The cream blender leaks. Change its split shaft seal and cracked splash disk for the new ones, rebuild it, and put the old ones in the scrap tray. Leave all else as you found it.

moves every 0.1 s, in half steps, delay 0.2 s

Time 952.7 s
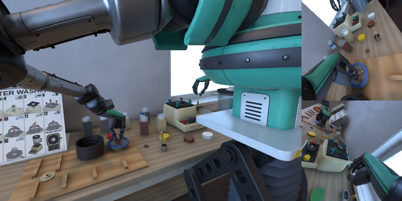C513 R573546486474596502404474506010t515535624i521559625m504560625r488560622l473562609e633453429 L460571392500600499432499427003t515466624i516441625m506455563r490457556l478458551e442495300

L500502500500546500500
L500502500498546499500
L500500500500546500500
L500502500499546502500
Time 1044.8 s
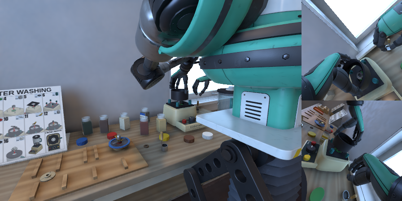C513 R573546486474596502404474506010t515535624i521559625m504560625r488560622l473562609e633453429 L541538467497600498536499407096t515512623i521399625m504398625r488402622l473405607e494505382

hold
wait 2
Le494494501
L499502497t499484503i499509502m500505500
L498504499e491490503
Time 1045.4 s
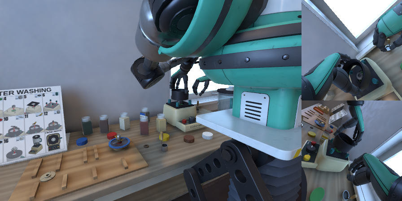C513 R573546486474596502404474506010t515535624i521559625m504560625r488560622l473562609e633453429 L540538467497600498536499407096t515512623i521399625m504398625r488402622l473405607e494505382

L498506499e491492503
L500506500
L501506498
L501506498
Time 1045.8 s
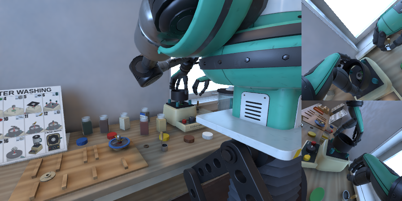C513 R573546486474596502404474506010t515535624i521559625m504560625r488560622l473562609e633453429 L540539467497600498536499407096t515512623i521399625m504398625r488402622l473405607e492503383

L498506499
L500506500
L500506500
L501506498
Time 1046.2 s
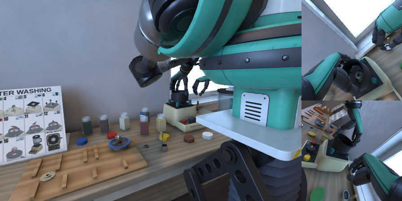C513 R573546486474596502404474506010t515535624i521559625m504560625r488560622l473562609e634453428 L540541467497600498536499407096t515512623i521399625m504398625r488402622l473405607e492504382

L501506498
L500506500
L500506500
L498506499
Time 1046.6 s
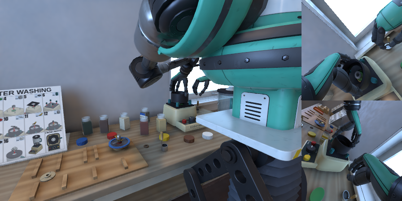C513 R573546486474596502404474506010t515535624i521559625m504560625r488560622l473562609e634453428 L540542467497600498536499407096t515512623i521399625m504398625r488402622l473405607e493505382

L499506497
L499508497
L501508498t500484503r500503501
L500506500
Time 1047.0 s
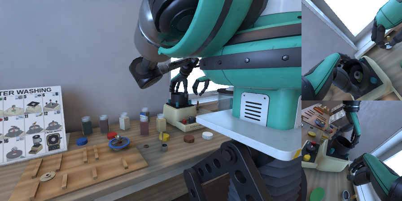C513 R573546486474596502404474506010t515535624i521559625m504560625r488560622l473562609e634453428 L540544467497600498536499407096t515512623i521399625m504398625r488402622l473405607e492505382

L500506500
L501506498
L501506498
L500506500
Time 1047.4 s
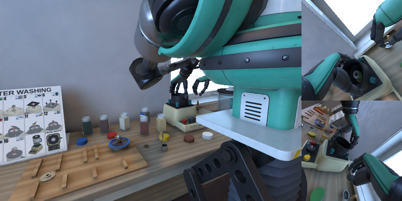C513 R573546486474596502404474506010t515535624i521559625m504560625r488560622l473562609e634453428 L540546467497600498536499407096t515512623i521399625m504398625r488402622l473405607e493506381

L500506500
L500498500r500502500
hold
hold
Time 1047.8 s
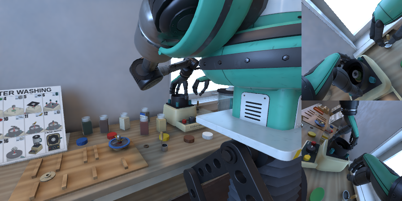C513 R573546486474596502404474506010t515535624i521559625m504560625r488560622l473562609e634453428 L540546466497600498536499407096t515512623i521399625m504398625r488402622l473405607e493506381

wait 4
L498500499
Lt500485503r501503500
L497500501
Lt499485503
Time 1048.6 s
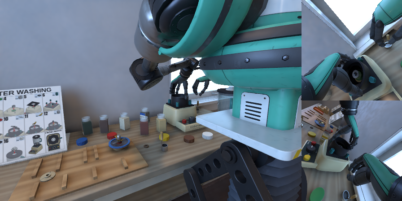C513 R573546486474596502404474506010t515535624i521559625m504560625r488560622l473562609e634453428 L540546467497600498536499407096t515512623i521399625m504398625r488402622l473405607e493506381

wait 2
Lt499492502i500505501m500502500r500501500l500499500
Lt500499500i500499500m500499500r500499500l500499500
Lt500501500
Lt500501500i500499500m500498500r500498500l500499500
Lt500501500i500499500m500498500r500498500l500497499
Lt500502500i500498500m500497500r500497500l500497498
